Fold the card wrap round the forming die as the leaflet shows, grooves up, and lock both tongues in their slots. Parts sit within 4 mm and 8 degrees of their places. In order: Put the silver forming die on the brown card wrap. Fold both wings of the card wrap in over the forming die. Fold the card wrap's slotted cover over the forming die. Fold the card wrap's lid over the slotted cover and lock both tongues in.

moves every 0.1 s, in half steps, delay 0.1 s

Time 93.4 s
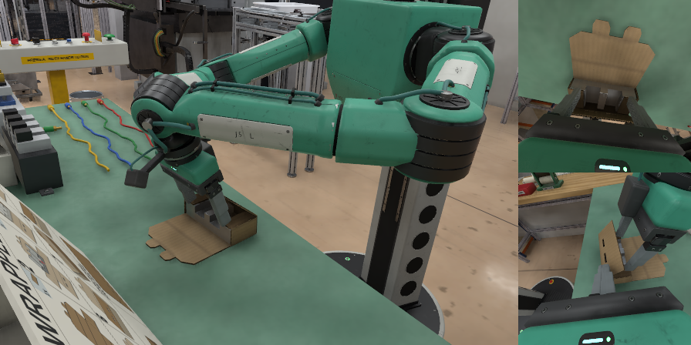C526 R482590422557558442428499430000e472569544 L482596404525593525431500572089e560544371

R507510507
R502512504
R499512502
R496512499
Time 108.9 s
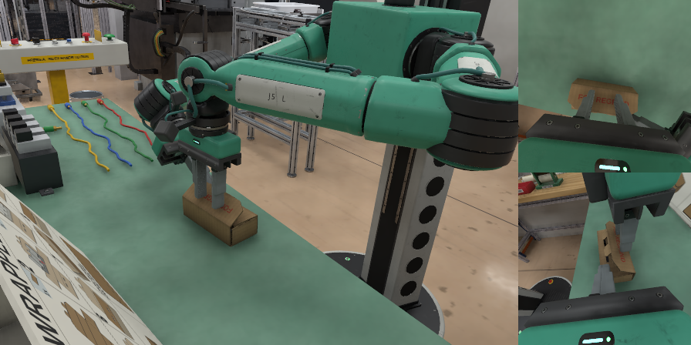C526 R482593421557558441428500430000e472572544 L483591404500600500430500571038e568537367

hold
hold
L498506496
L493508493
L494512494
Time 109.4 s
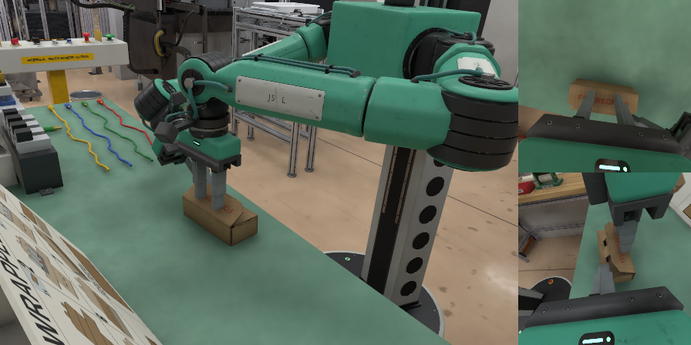C526 R482593421557558441428500430000e472572544 L483591404500600500430500571038e568537367

L498512499
hold
hold
hold
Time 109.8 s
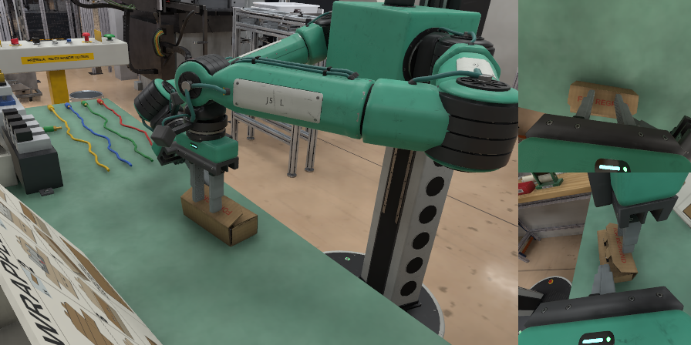C526 R482593421557558441428500430000e472572544 L482592403500600500430500571038e568538367

L500508500
L498508499
L497508501
L497508501
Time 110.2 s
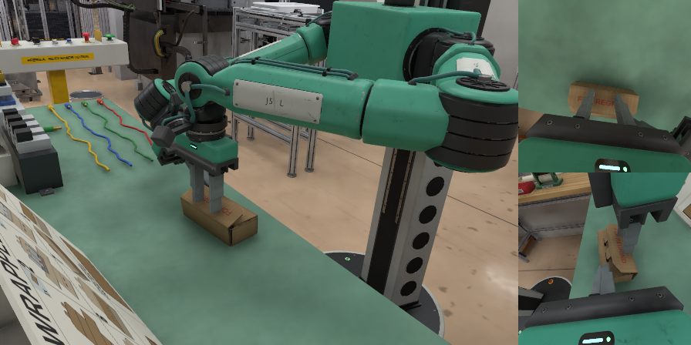C526 R482593421557558441428500430000e472572544 L482592403500600500430500571038e568538367

hold
hold
hold
L502508504
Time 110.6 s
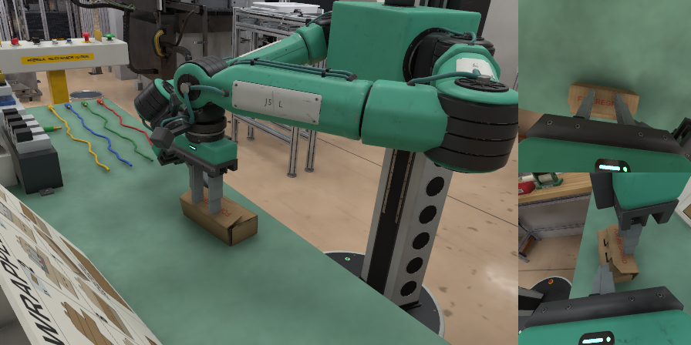C526 R482593421557558441428500430000e472572544 L482593403500600500430500571038e567538367

L506508506
L508508510
L507506507
L506506506
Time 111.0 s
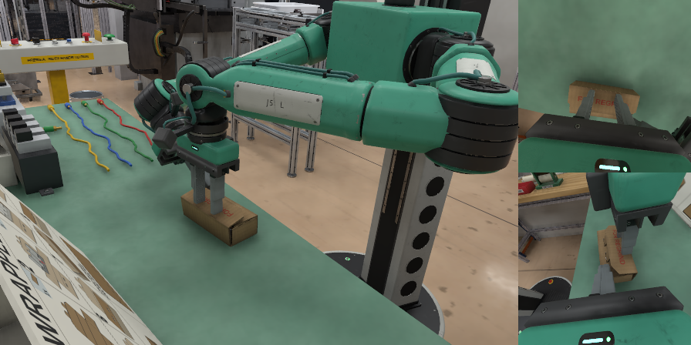C526 R482593421557558441428500430000e472572544 L483593404500600500430500571038e568538367

L504506505
hold
L502504504
hold
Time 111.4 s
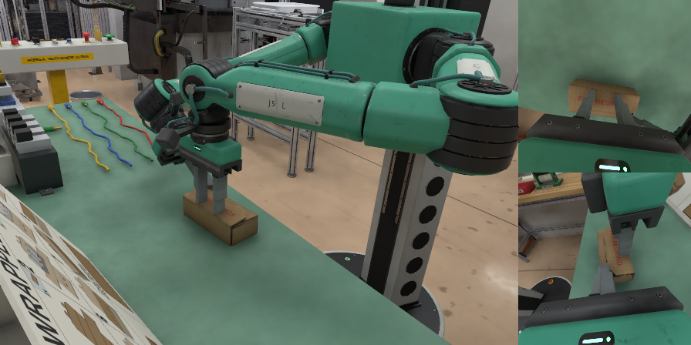C526 R482593421557558441428500430000e472572544 L483594404500600500430500571038e568538367

hold
L502506501
L502508501
L503510502500500500500
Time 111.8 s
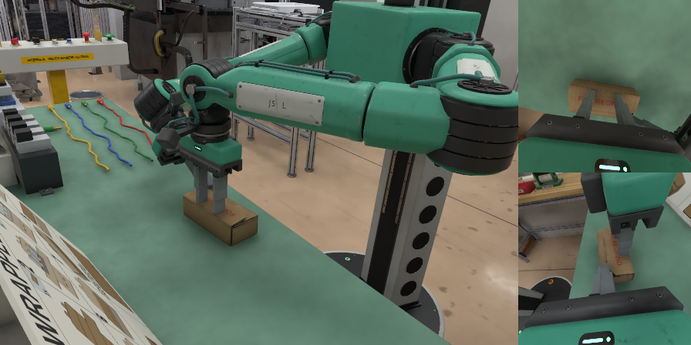C526 R482593421557558442429500430000e472572544 L483594404500600500430500571038e568538366

L502512501
L502512501
L502510501
L502492501
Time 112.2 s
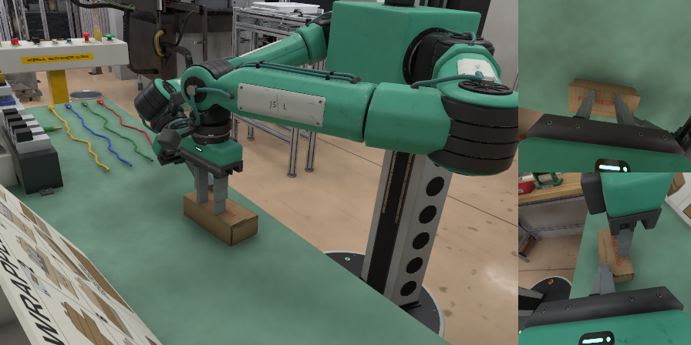C526 R482593422557558441428500430000e472572544 L484594405500600500430500571038e569539366

L500474500e496486499
L499472502e496486502
Le493492503
L501498503
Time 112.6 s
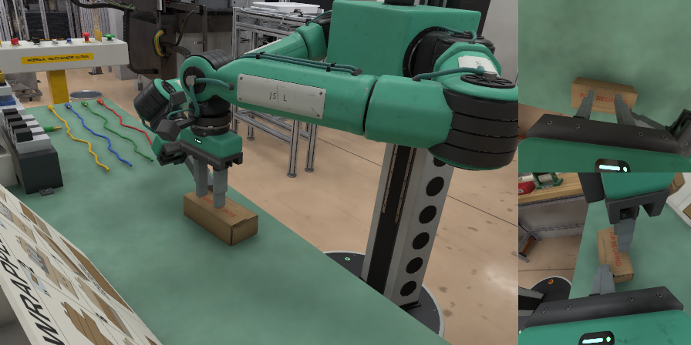C526 R482593421557558441428500430000e472571544 L484590405500600500430500571038e569537366

hold
hold
hold
R496488509 L501480498500500500521
R489466517502500501540 L502460497500500500540
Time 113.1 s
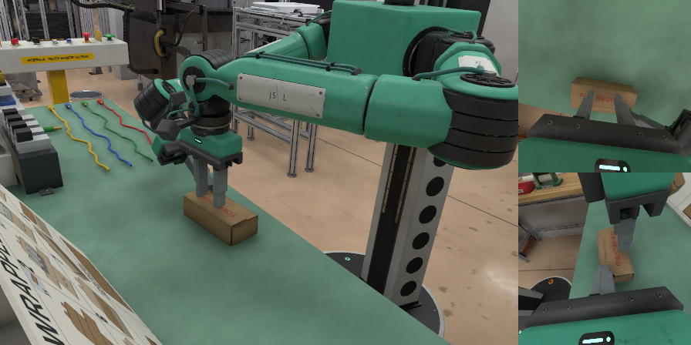C526 R482593421557558441428500430000e472571544 L484590404500600500430500571038e568536366

R476446529502500501540 L509444489500500500529
R462444542502500501540 L517440482
R454450551500500500533 L522440474
R453458553 L521442468
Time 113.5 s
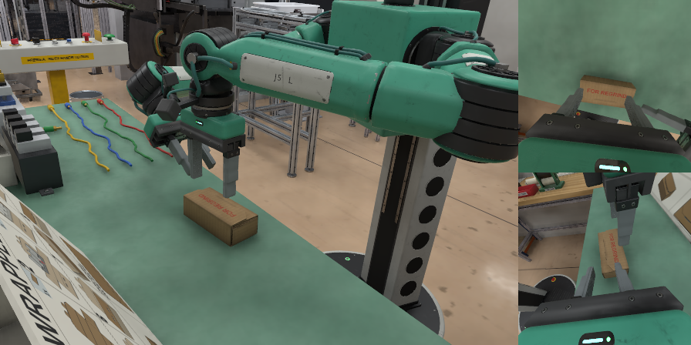C526 R476584427556559442428500430046e469567548 L485580402500600500430500571080e571533366

R459466547 L518454473
R470472538 L515466481
R486484522 L510482492
hold
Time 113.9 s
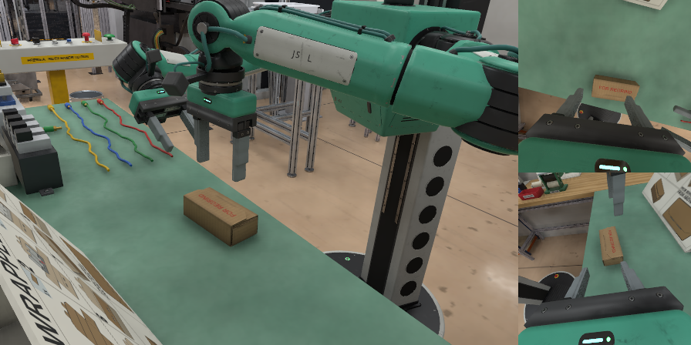C526 R467577436557559442428500430061e466564554 L489571396500600500430500571080e575530364

L502498501
hold
hold
hold
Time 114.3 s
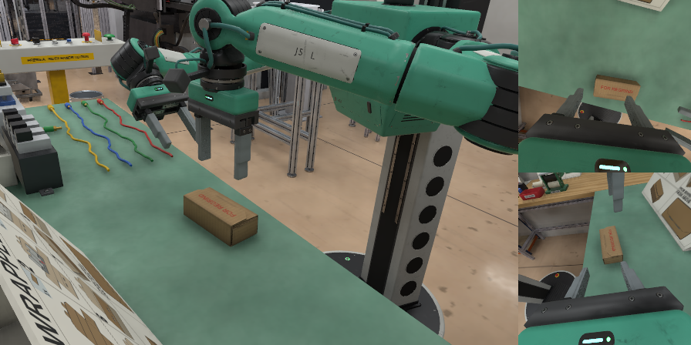C526 R467576437557559442428500430061e466563555 L489570395500600500430500571080e576530364

L502498504
R502498504
hold
hold
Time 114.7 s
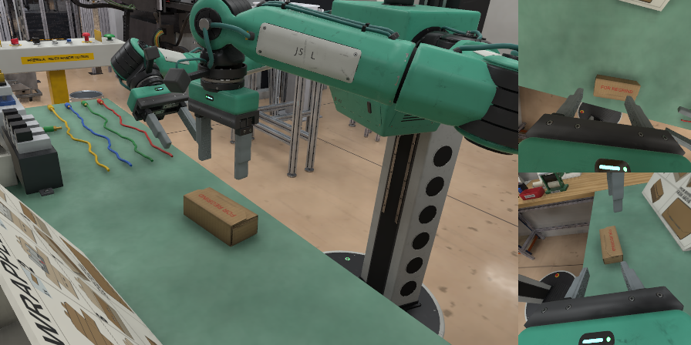C526 R467576437557559442428500430061e466563555 L489570395500600500430500571080e576530364

hold
hold
